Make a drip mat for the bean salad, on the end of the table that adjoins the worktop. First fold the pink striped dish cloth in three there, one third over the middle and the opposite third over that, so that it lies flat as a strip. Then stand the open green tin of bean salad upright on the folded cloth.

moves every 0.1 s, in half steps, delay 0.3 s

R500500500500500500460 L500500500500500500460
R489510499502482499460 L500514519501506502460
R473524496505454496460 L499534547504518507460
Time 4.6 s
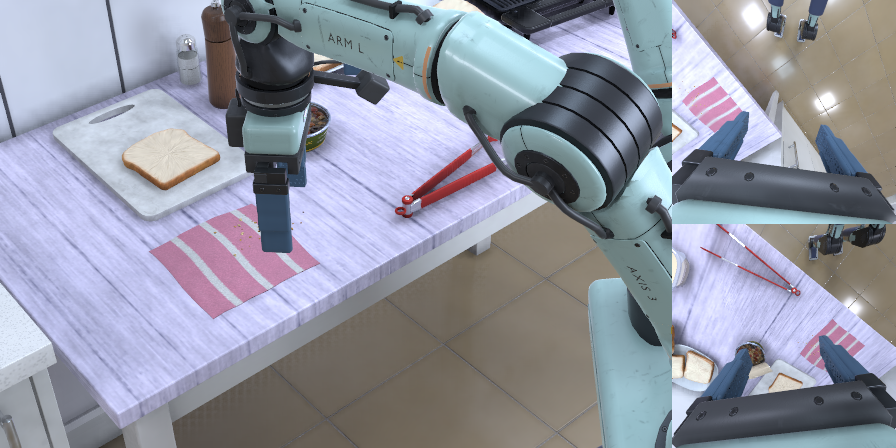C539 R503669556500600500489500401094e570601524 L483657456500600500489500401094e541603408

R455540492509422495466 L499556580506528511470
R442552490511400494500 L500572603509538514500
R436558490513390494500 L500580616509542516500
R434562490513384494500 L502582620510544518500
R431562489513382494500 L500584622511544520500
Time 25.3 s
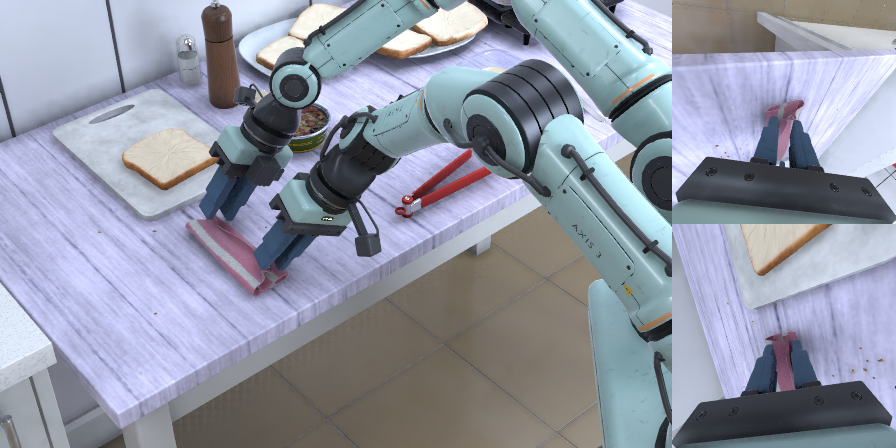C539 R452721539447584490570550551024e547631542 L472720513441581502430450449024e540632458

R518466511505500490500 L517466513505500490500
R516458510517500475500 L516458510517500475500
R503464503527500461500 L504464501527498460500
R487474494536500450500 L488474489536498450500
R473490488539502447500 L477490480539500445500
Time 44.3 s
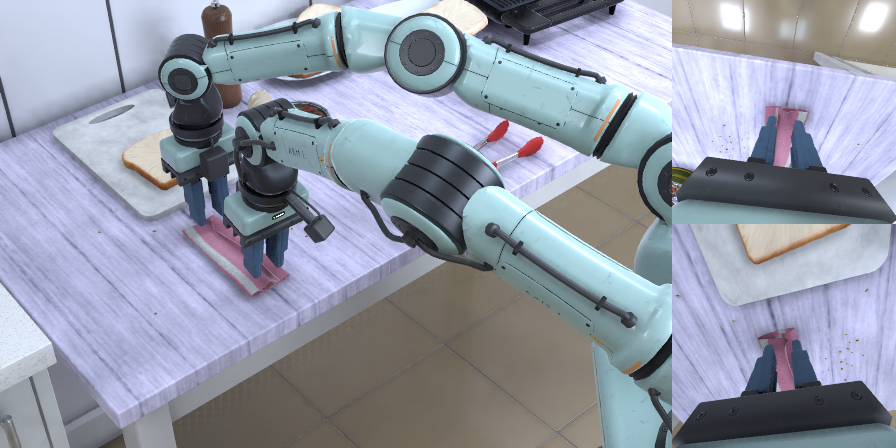C539 R450720538500600500581500559024e523652523 L470720510489598516419500441024e520642443

R526528515 L516528522
R530526520 L518528522
R525524517 L516526518
R520522515 L514524510
R511516507 L508518506
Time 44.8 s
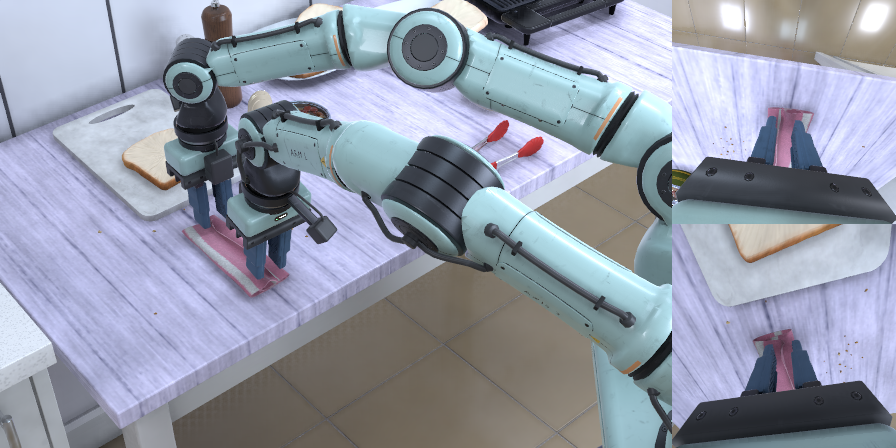C539 R452722539500600500581500559024e524650525 L471722512489598516419500441024e521644445

R506508504 L505508503
R503490501 L503488503
R500472500 L505472503
R499458498 L503458503
R497452497 L503452503
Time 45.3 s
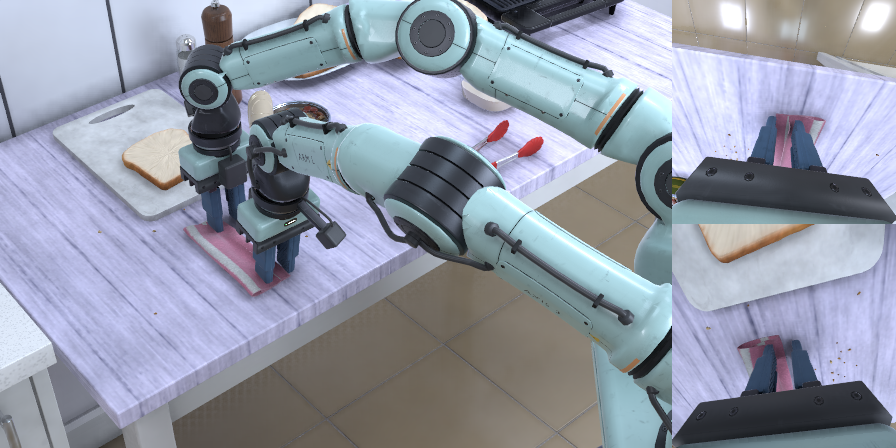C539 R455726541500600500581500559024e527648528 L474725514488598516419500441024e521645446

R497462499 L503462501
R499476498 L503476501
R500488500
hold
L500498500
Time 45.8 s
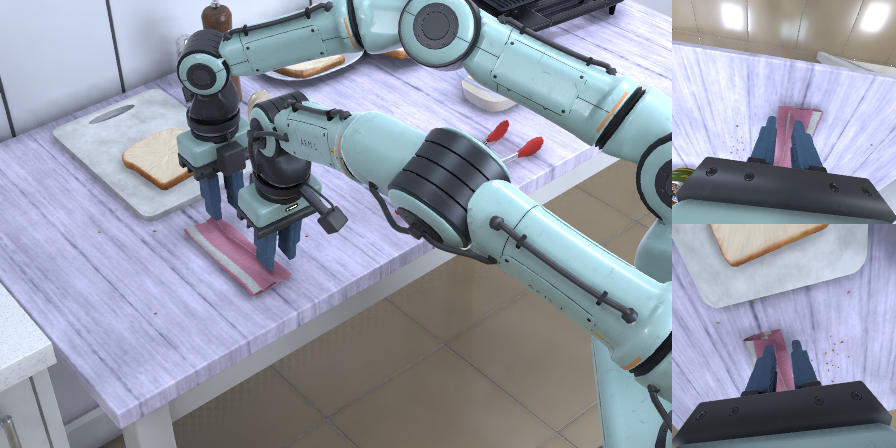C539 R455720541500600500581500559024e528645528 L474719515488598516419500441024e522642446

hold
hold
hold
hold
hold
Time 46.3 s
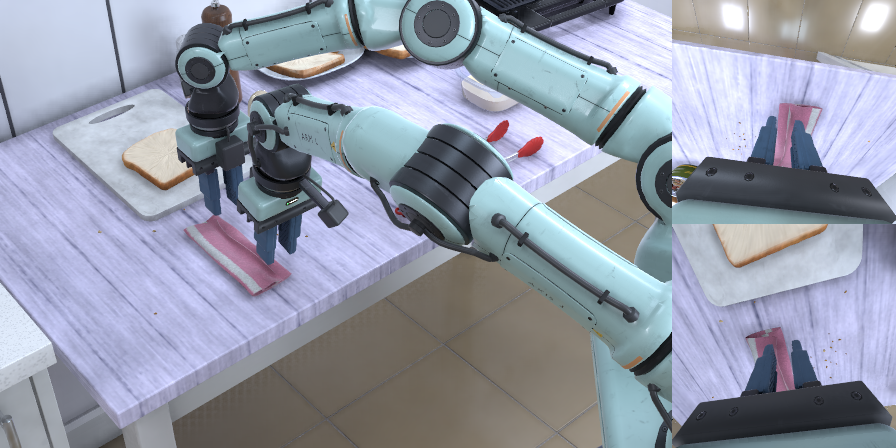C539 R455718541500600500581500559024e528645528 L474718515489598516419500441024e522641446

hold
hold
hold
hold
hold
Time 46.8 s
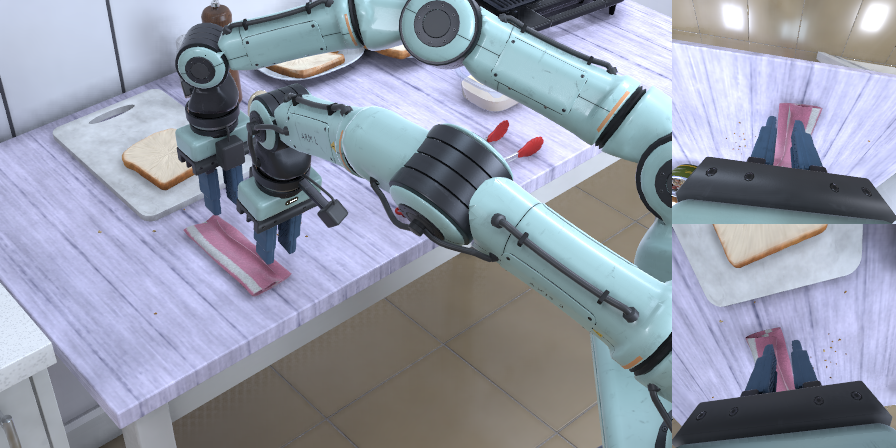C539 R455718541500600500581500559024e528645528 L474718515489598516419500441024e522641446

hold
hold
hold
hold
hold
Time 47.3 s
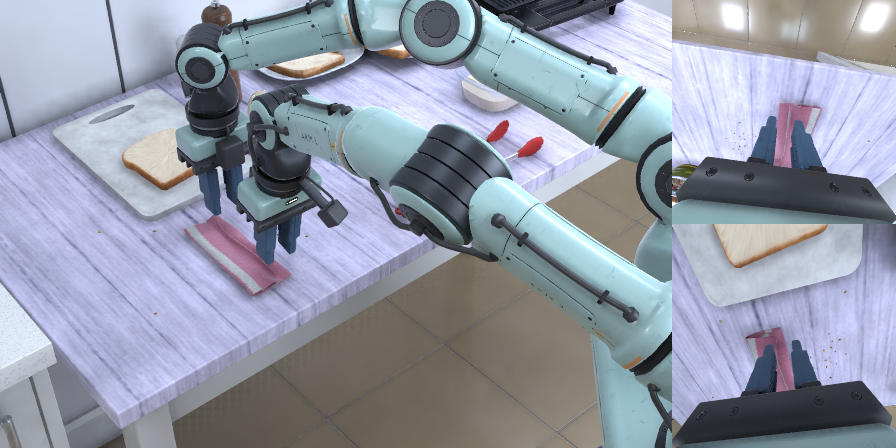C539 R455718541500600500581500559024e528645528 L474718515489598516419500441024e522641446

hold
hold
hold
hold
hold
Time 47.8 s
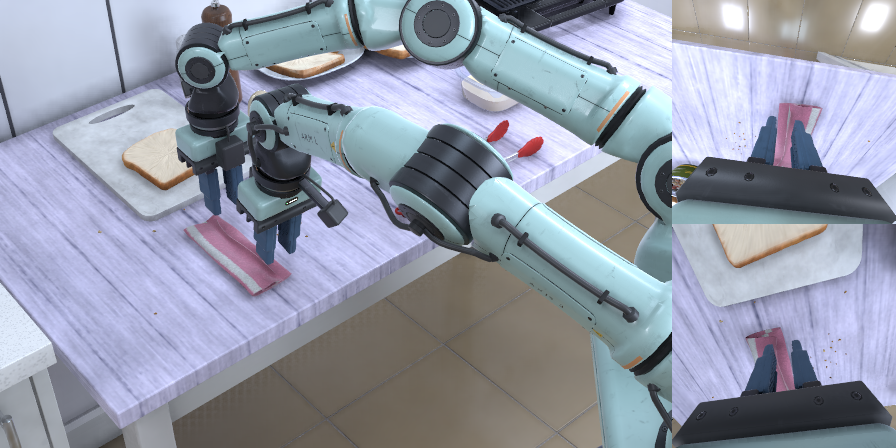C539 R455718541500600500581500559024e528645528 L474718515489598516419500441024e522641446

hold
hold
hold
hold
hold
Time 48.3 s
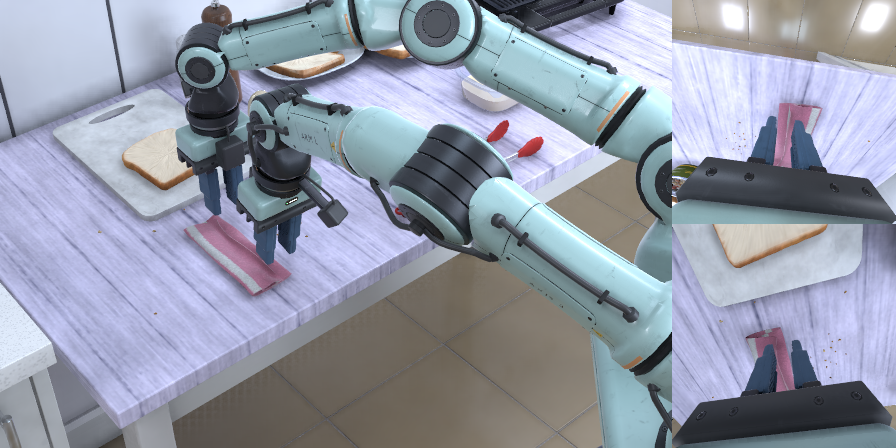C539 R455718541500600500581500559024e528645528 L474718515489598516419500441024e522641446

hold
hold
hold
hold
hold
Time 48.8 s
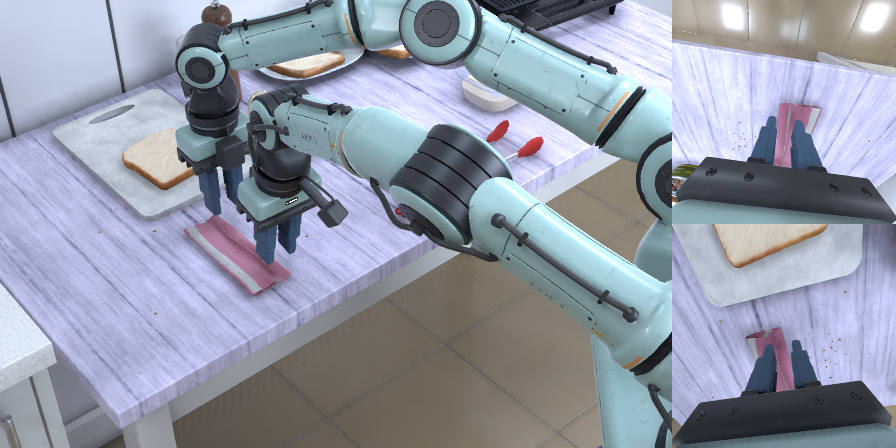C539 R455718541500600500581500559024e528645528 L474718515489598516419500441024e522641446

hold
hold
hold
hold
hold
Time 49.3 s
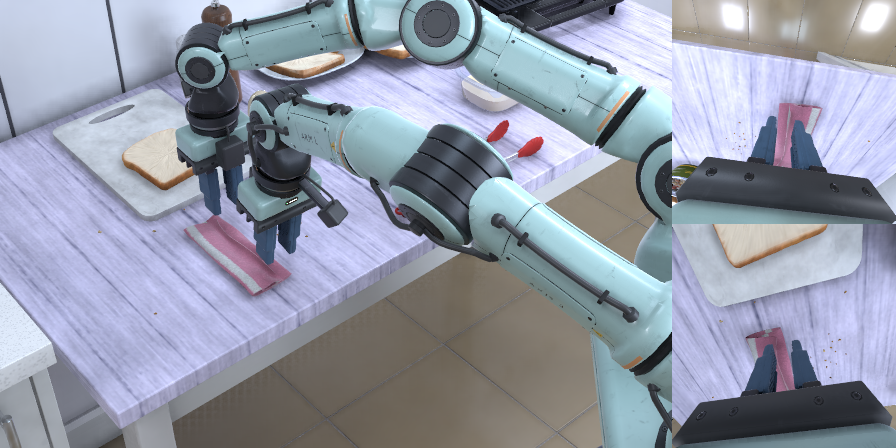C539 R455718541500600500581500559024e528645528 L474718515489598516419500441024e522641446

hold
hold
hold
hold
hold
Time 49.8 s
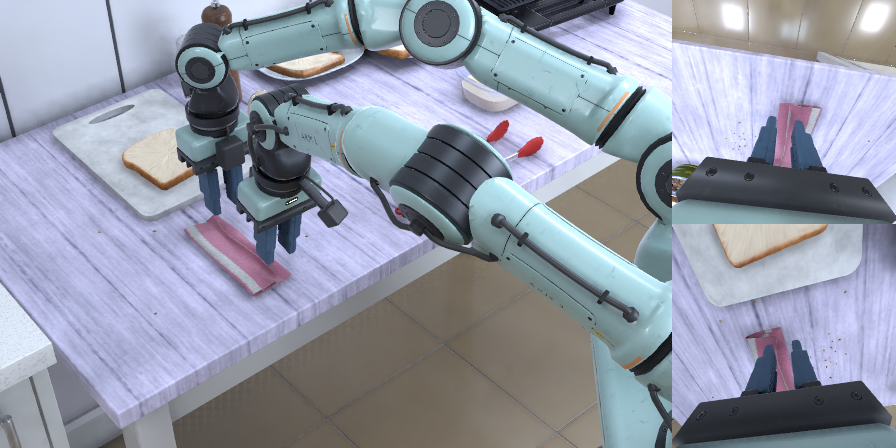C539 R455718541500600500581500559024e528645528 L474718515489598516419500441024e522641446

hold
hold
hold
hold
hold
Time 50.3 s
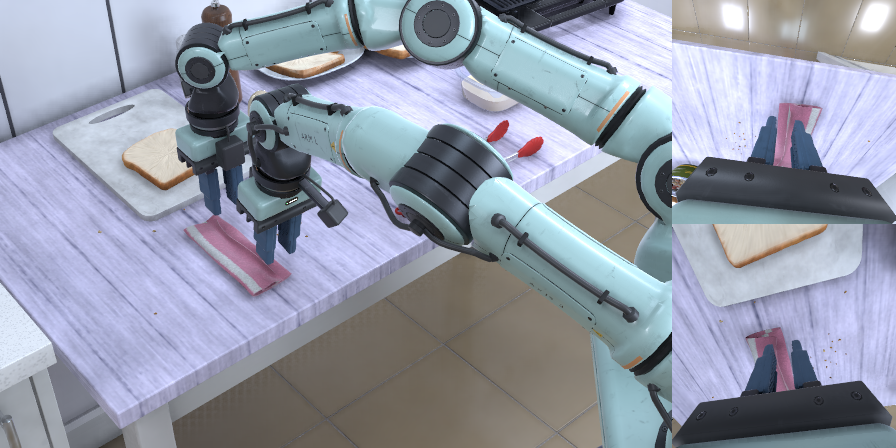C539 R455718541500600500581500559024e528645528 L474718515489598516419500441024e522641446

hold
hold
hold
hold
hold
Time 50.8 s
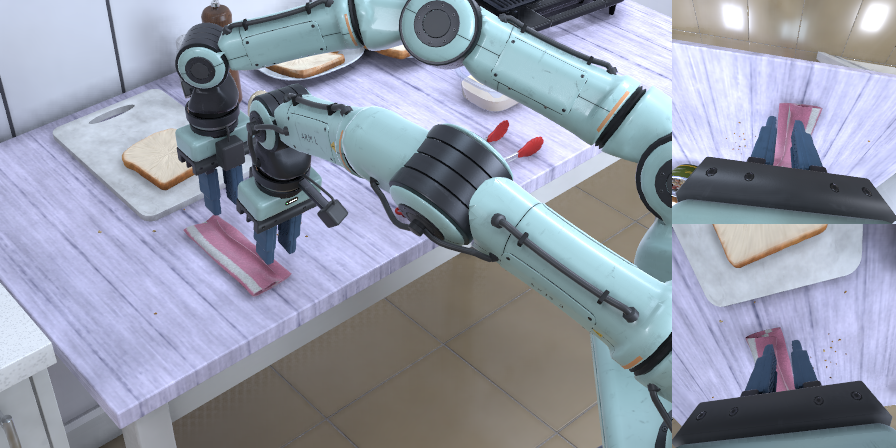C539 R455718541500600500581500559024e528645528 L474718515489598516419500441024e522641446

hold
hold
hold
hold
hold
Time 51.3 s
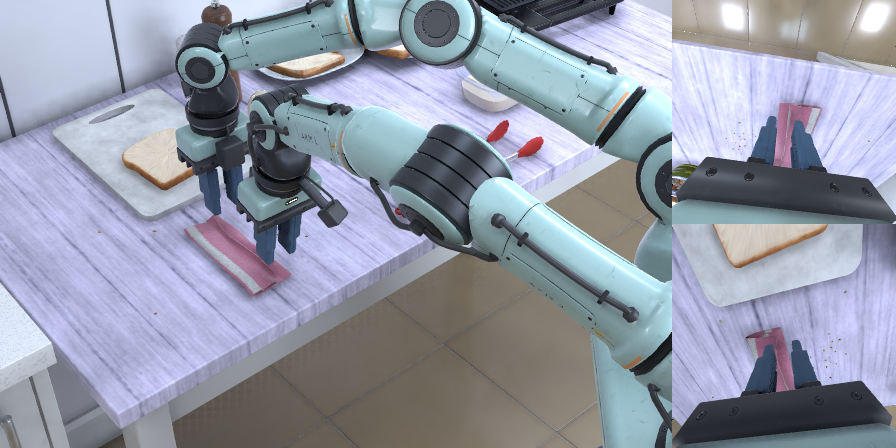C539 R455718541500600500581500559024e528645528 L474718515489598516419500441024e522641446

hold
hold
hold
hold
hold
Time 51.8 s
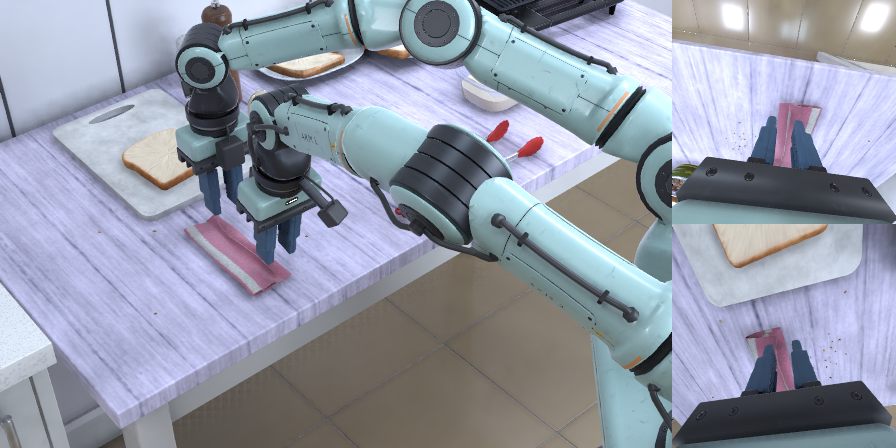C539 R455718541500600500581500559024e528645528 L474718515489598516419500441024e522641446

hold
hold
hold
hold
hold
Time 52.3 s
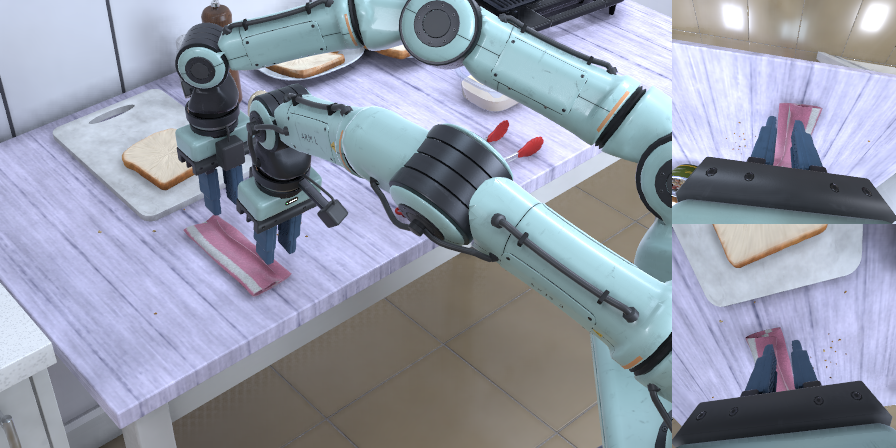C539 R455718541500600500581500559024e528645528 L474718515489598516419500441024e522641446

hold
hold
R500474500500500500497 L503482495
R503446503498502501497 L508462487497500499500
R516424522497506505500 L518442467495500497500
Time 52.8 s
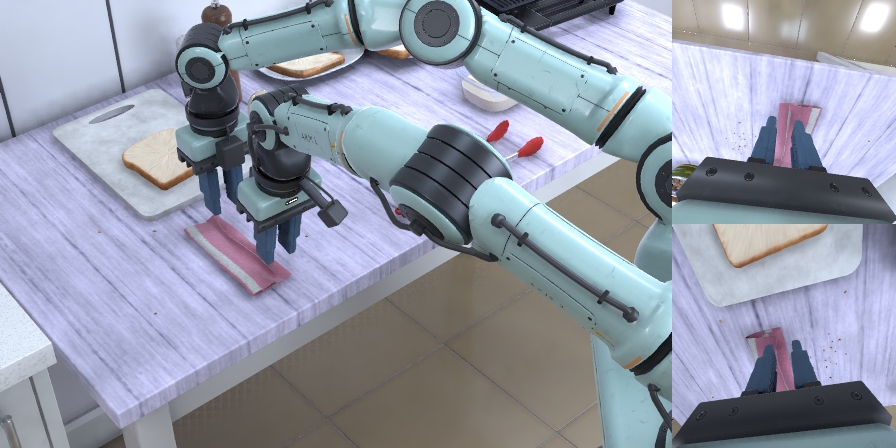C539 R455718541500600500581500559024e528645528 L474718515489598516419500441024e522641446

R535418547496514508500 L532434445494502496500
R556438580494522513500 L542436423492500494500
R570458603492528515500 L549440408492500494500
R579476617491532518500 L555444398489500493500
R583486622492532520500 L556446395489500493500
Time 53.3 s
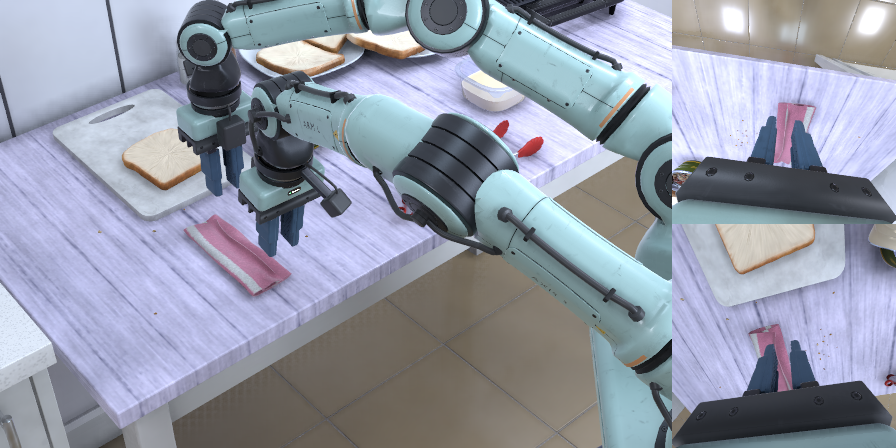C539 R456711542499600500582501558021e531640529 L476713512489598515419500441024e523635443

R585488623492532520500 L557446393489500491500
R586490625492532520500 L557446393489500491500
R586494625491532518500 L556448395489500491500
R584498626493528517500 L556448397491500492500
R582508620494522513500 L553452405491500492500
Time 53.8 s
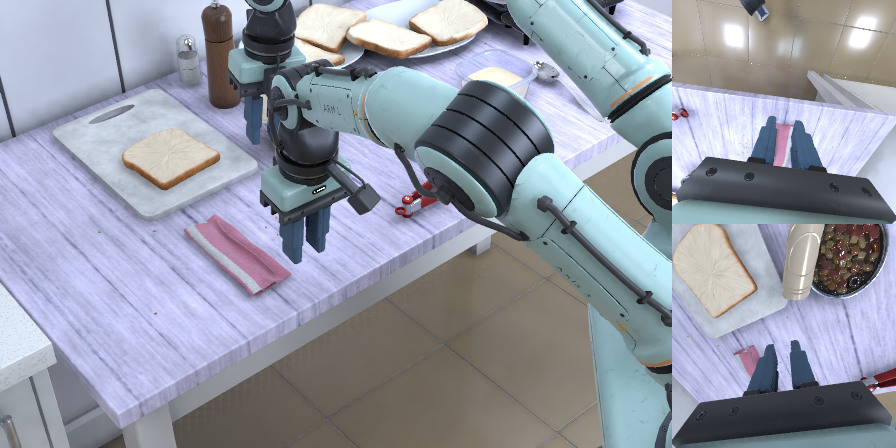C539 R471704563487599496590513540021e546629540 L486701494493599509419500441024e527619428

R577518611 L548454410491500492500
R568524596 L540462424491500492500
R556524579 L534468436
R539520554 L523478456494500496500
R524512534 L514486472
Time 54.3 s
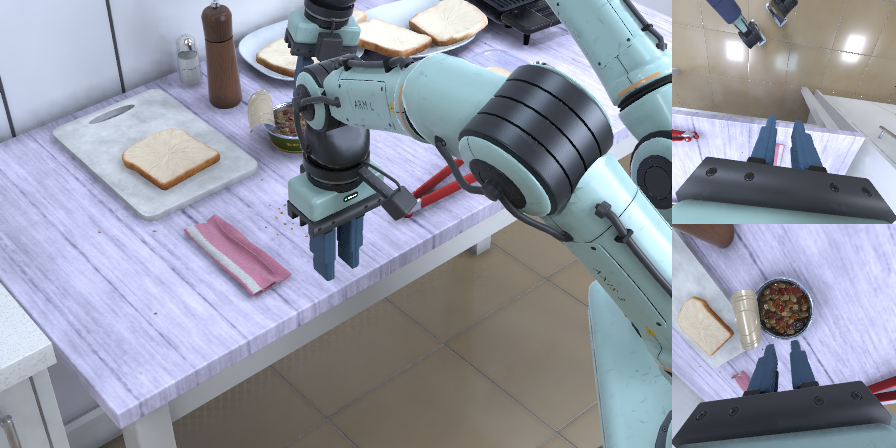C539 R486704586477597494594524524021e559627548 L496691475497600503419500441024e535607413

hold
hold
hold
hold
hold
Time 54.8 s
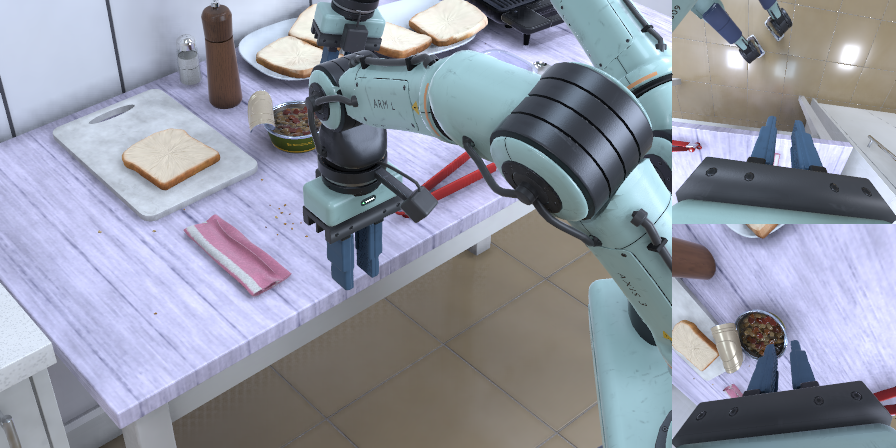C539 R494707596476597494594525523021e562631552 L500687467500600500419500441024e539604407

hold
hold
hold
hold
hold
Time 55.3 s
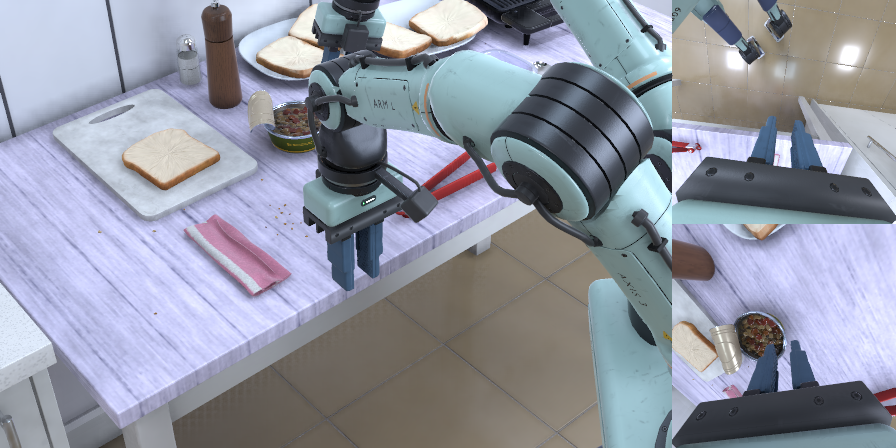C539 R494708597476597494594525523021e562631552 L500687466500600500419500441024e539604407

hold
hold
hold
hold
hold
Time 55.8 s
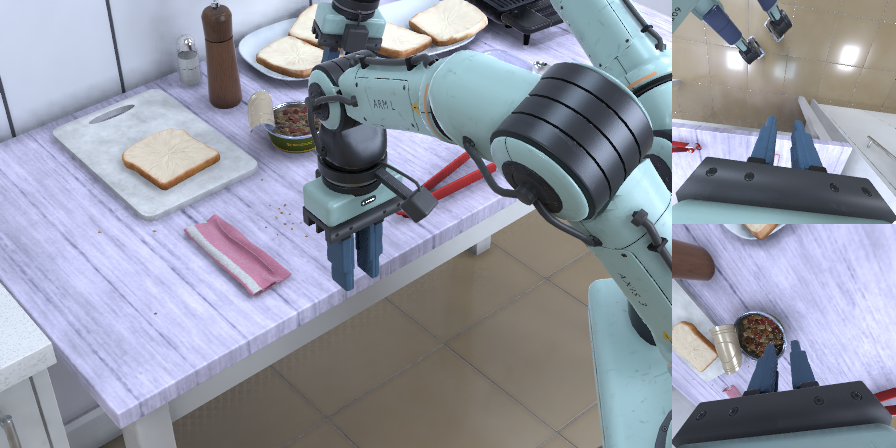C539 R494708597476597494594525523021e562631552 L500687466500600500419500441024e539604407

hold
hold
hold
hold
hold
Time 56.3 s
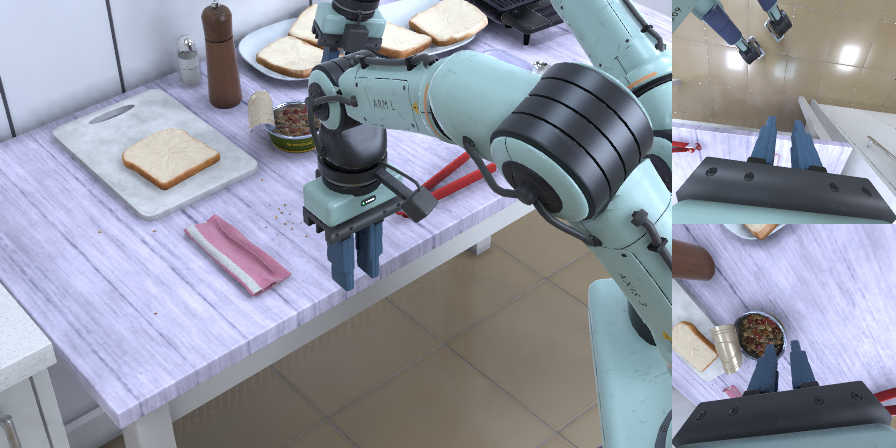C539 R494708597476597494594525523021e562631552 L500687466500600500419500441024e539604407

hold
hold
hold
hold
hold
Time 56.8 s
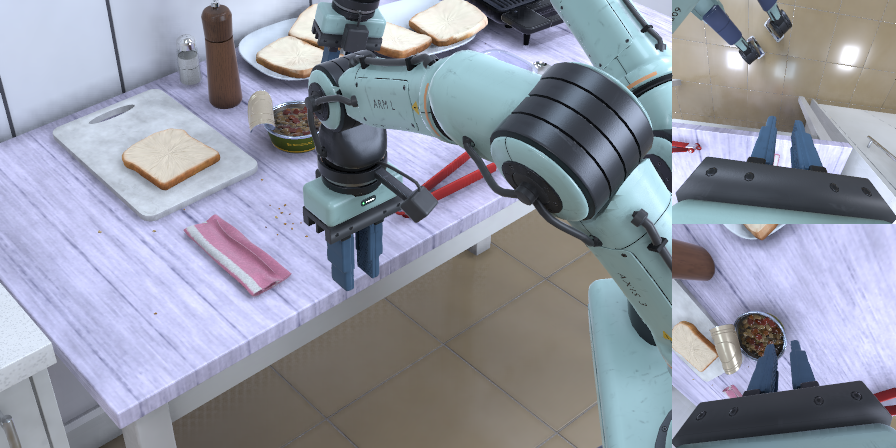C539 R494708597476597494594525523021e562631552 L500687466500600500419500441024e539604407

hold
hold
hold
hold
hold
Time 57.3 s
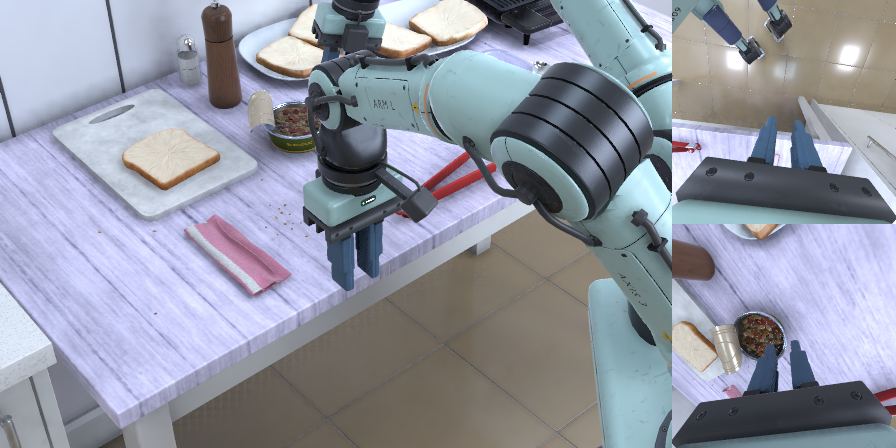C539 R494708597476597494594525523021e562631552 L500687466500600500419500441024e539604407

hold
hold
hold
hold
hold
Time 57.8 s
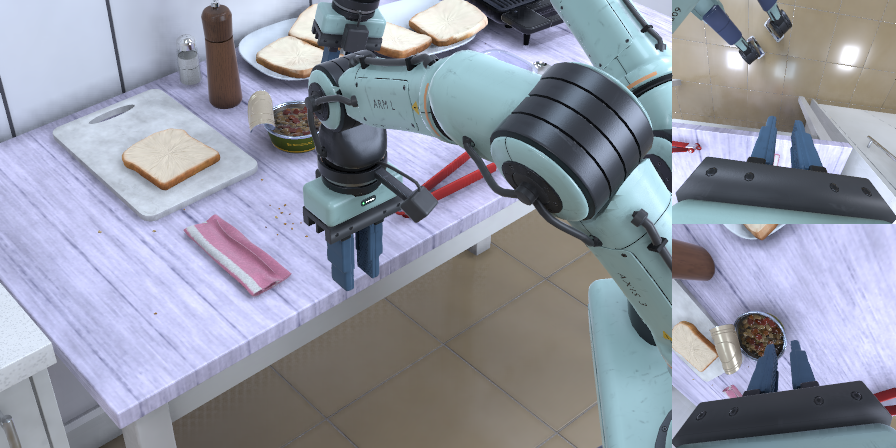C539 R494708597476597494594525523021e562631552 L500687466500600500419500441024e539604407

hold
hold
hold
hold
hold
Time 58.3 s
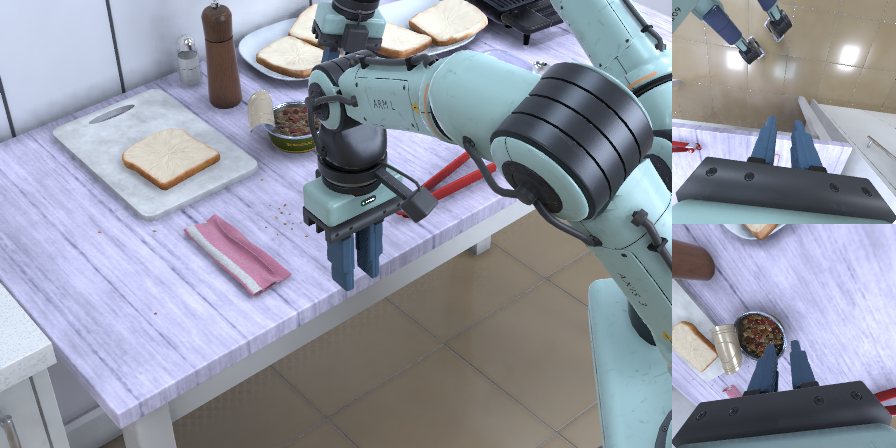C539 R494708597476597494594525523021e562631552 L500687466500600500419500441024e539604407

hold
hold
hold
hold
hold
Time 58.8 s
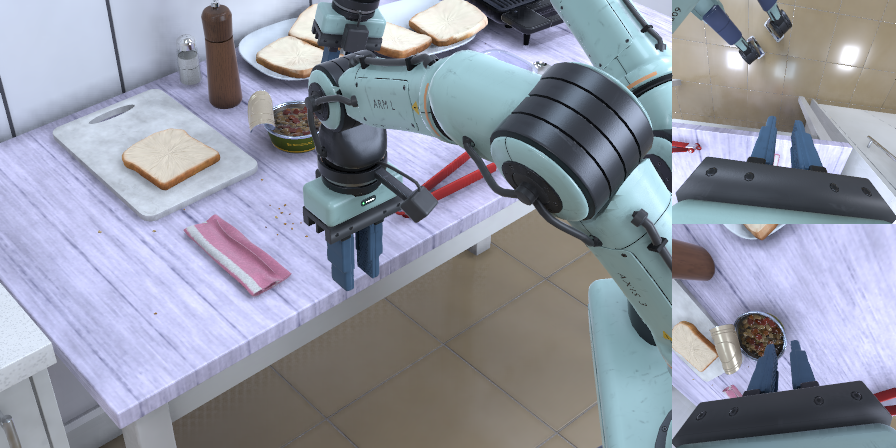C539 R494708597476597494594525523021e562631552 L500687466500600500419500441024e539604407

hold
hold
hold
hold
hold
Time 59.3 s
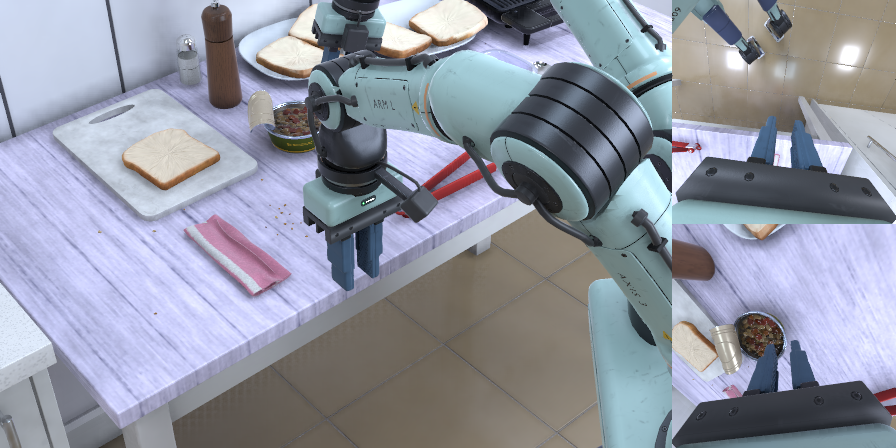C539 R494708597476597494594525523021e562631552 L500687466500600500419500441024e539604407

hold
hold
hold
hold
hold
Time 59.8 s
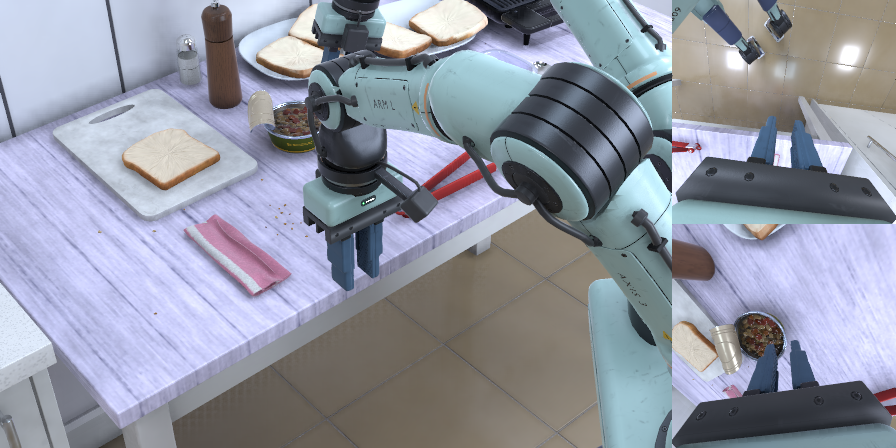C539 R494708597476597494594525523021e562631552 L500687466500600500419500441024e539604407

hold
hold
hold
hold
hold
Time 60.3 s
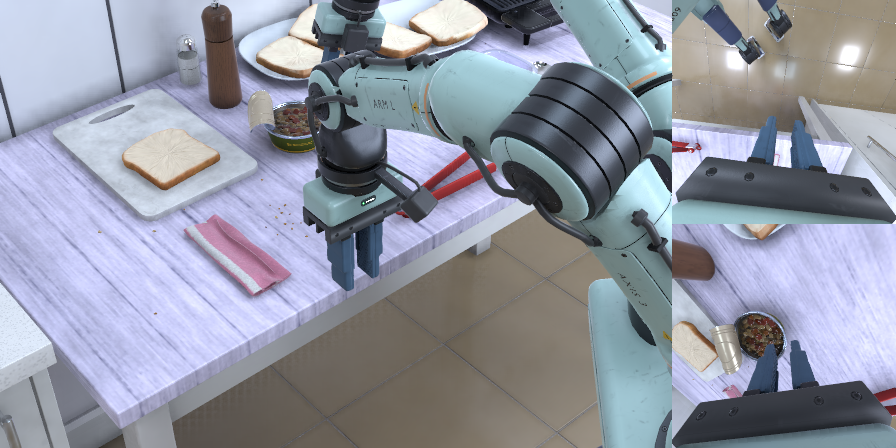C539 R494708597476597494594525523021e562631552 L500687466500600500419500441024e539604407

hold
hold
hold
hold
hold
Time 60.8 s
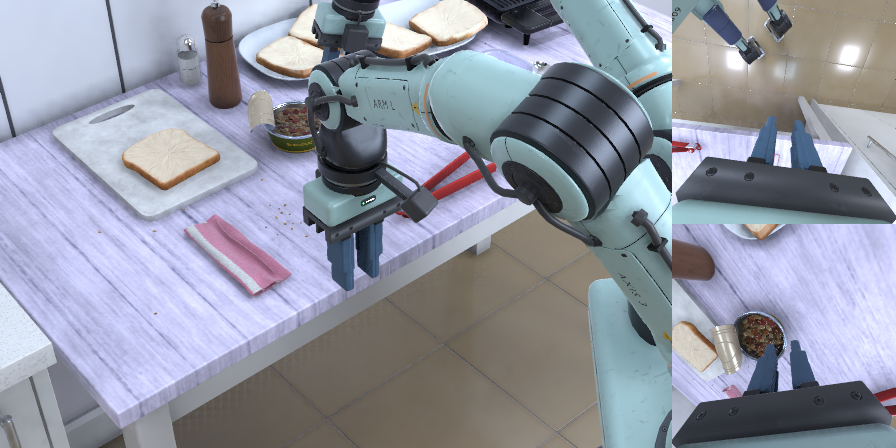C539 R494708597476597494594525523021e562631552 L500687466500600500419500441024e539604407

hold
hold
hold
hold
hold
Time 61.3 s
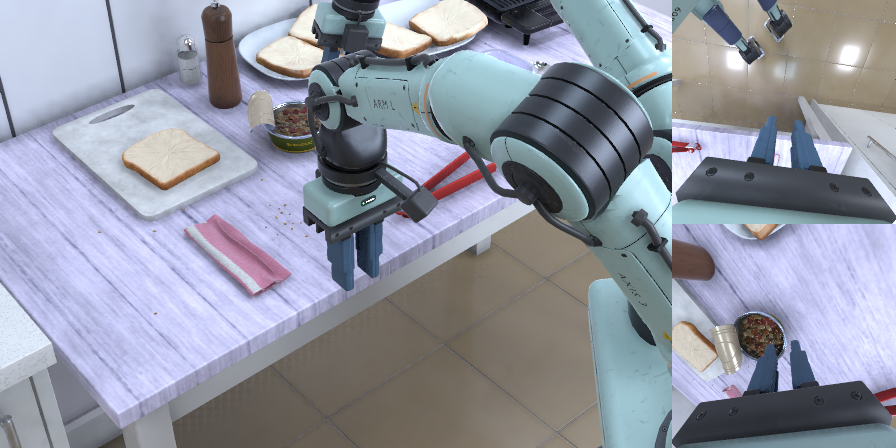C539 R494708597476597494594525523021e562631552 L500687466500600500419500441024e539604407

hold
hold
hold
hold
hold
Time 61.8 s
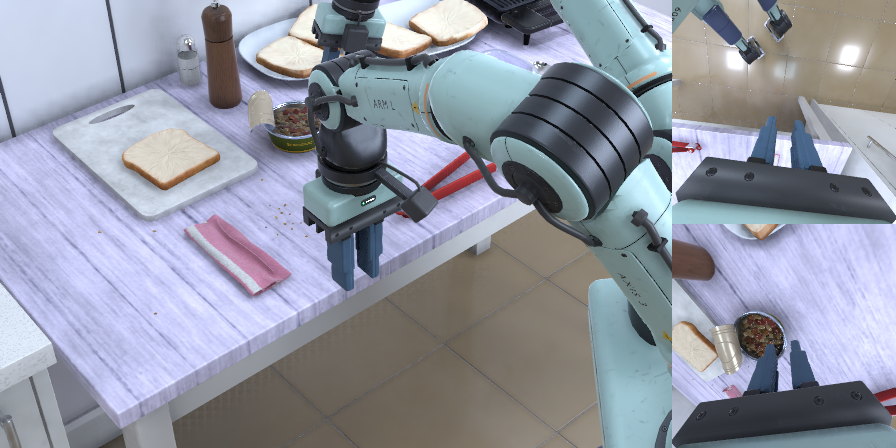C539 R494708597476597494594525523021e562631552 L500687466500600500419500441024e539604407

hold
hold
R496518501
R492536501
R487554500
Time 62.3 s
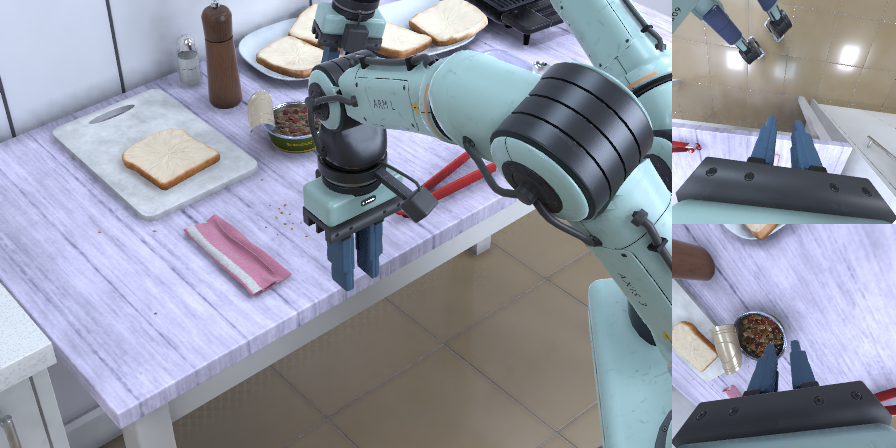C539 R494708597476597494594525523021e562631552 L500687466500600500419500441024e539604407

R485560501
R487556498
R489546499
R493530498
R496516499
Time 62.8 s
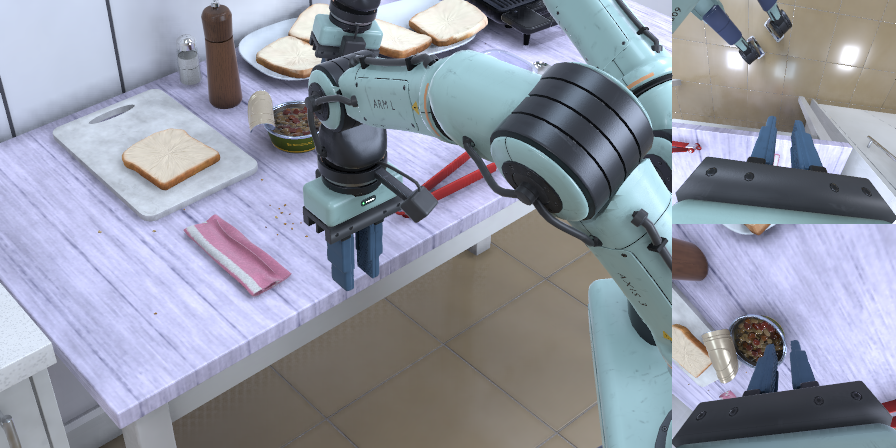C539 R492714597476597494594525523021e560634553 L500687466500600500419500441024e539604407

hold
hold
hold
hold
hold
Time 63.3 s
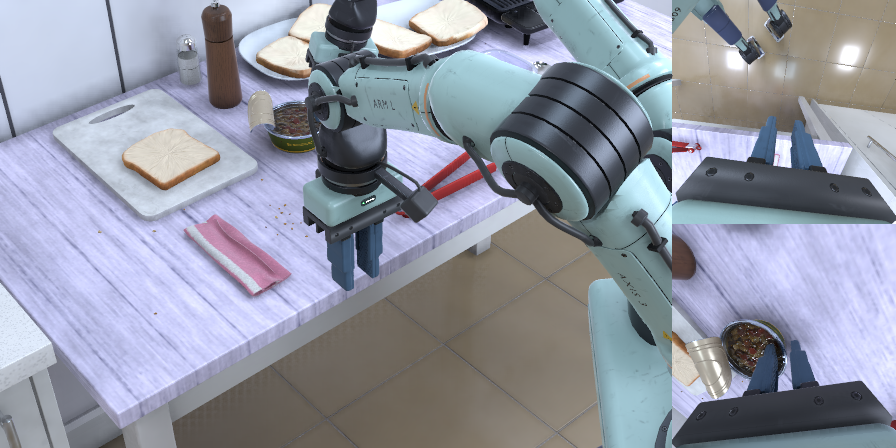C539 R491719596476597494594525523021e559638554 L500687466500600500419500441024e539604407

hold
hold
hold
R500500500500500500479
hold
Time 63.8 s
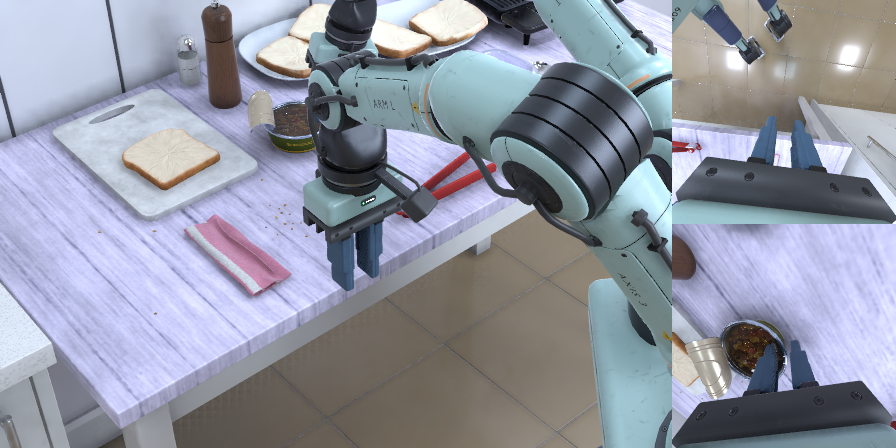C539 R491720596476597494594525523021e559638554 L500687466500600500419500441024e539604407

hold
hold
hold
hold
hold
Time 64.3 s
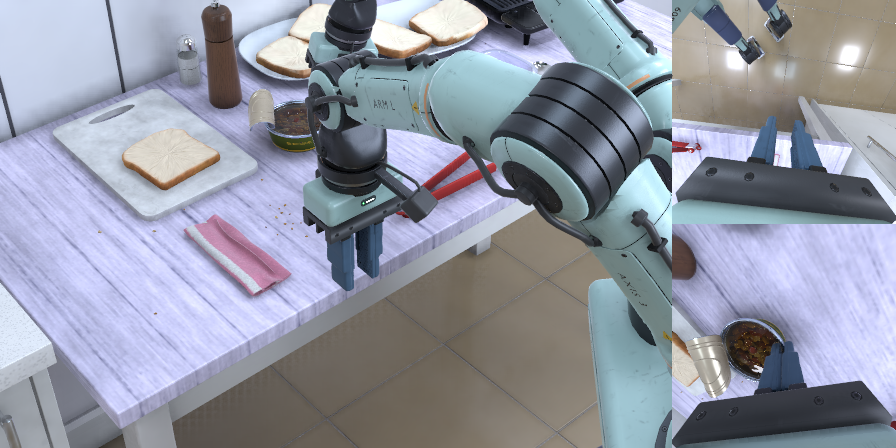C539 R491719596476597494594525523005e559638554 L500687466500600500419500441024e539604407

hold
hold
hold
hold
hold
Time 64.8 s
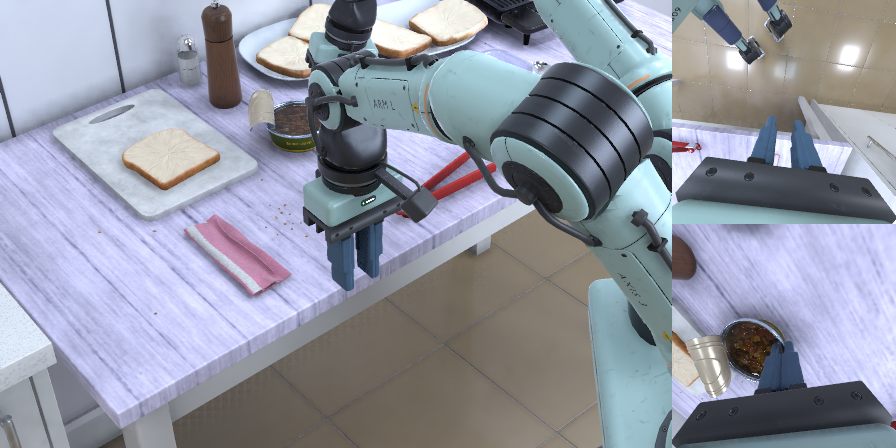C539 R491720596476597494594525523005e559637554 L500687466500600500419500441024e539604407

hold
hold
hold
hold
hold
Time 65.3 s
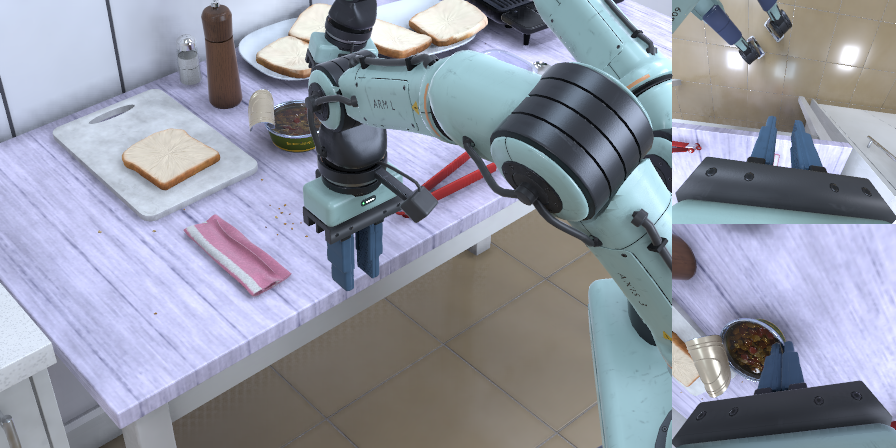C539 R491720596476597494594525523005e559637554 L500687466500600500419500441024e539604407

hold
R500490500
R500480500
R499462498
R497448491
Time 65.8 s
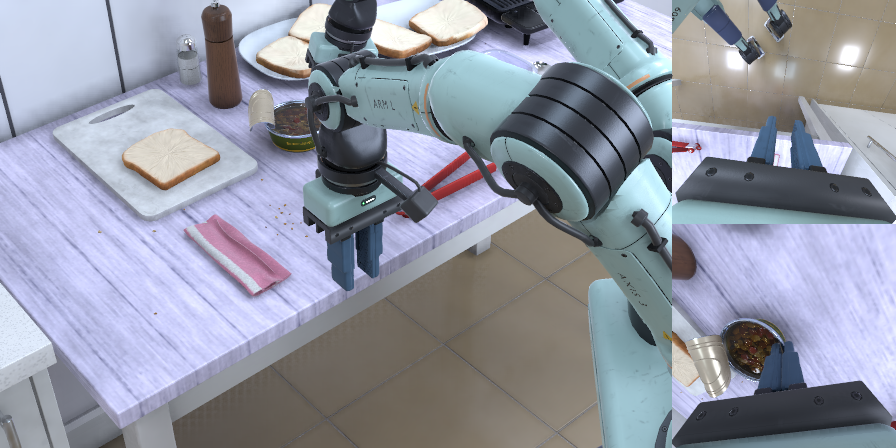C539 R491720596476597494594525523005e559637554 L500687466500600500419500441024e539604407

R492442471
R486444446
R478460421
R473474399
R470488390
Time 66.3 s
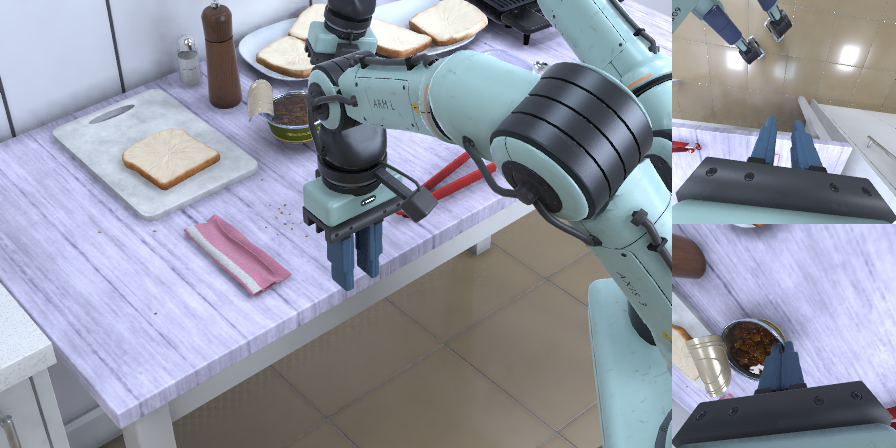C539 R491714595476597494594524523005e559634553 L500687466500600500419500441024e539604407

R470494384
R469496382
R469498380
R469498380
R467498380
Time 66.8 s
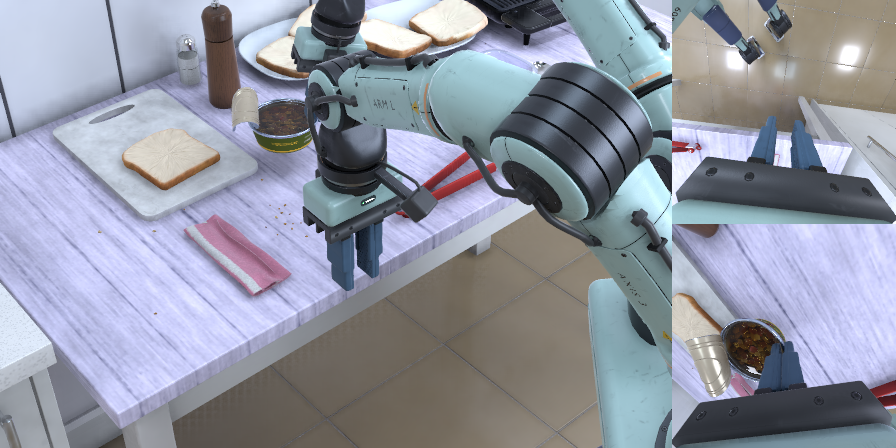C539 R486709579476597494594524523005e559624546 L500687466500600500419500441024e539604407

R469498382
R470498384
R471498387
R471498394
R474500401
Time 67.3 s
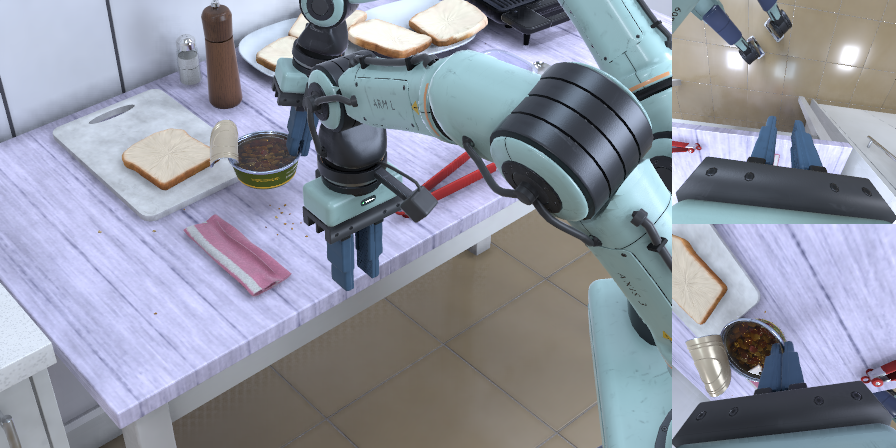C539 R480709557476597494594524523005e557618539 L500687466500600500419500441024e539604407

R476502409
R480510420
R481518430
R486528444
R488534458
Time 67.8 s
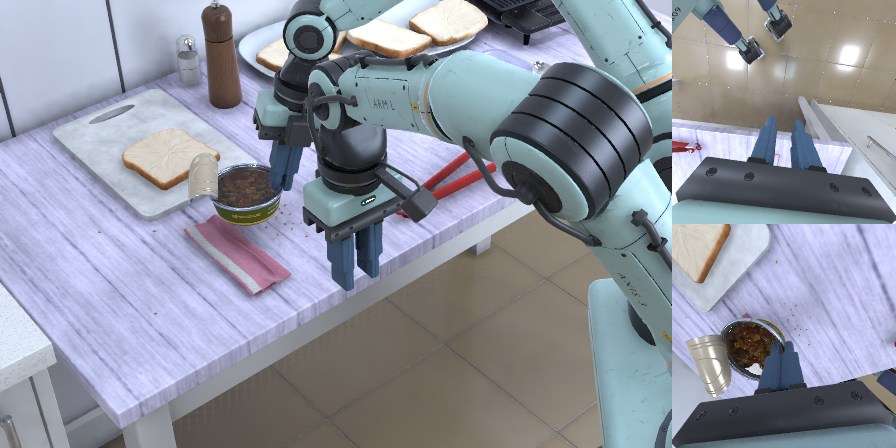C539 R475709539476597494594524523005e554616533 L500687466500600500419500441024e539604407

R493538473
R497538486
R498532494
R499526496
R499516498
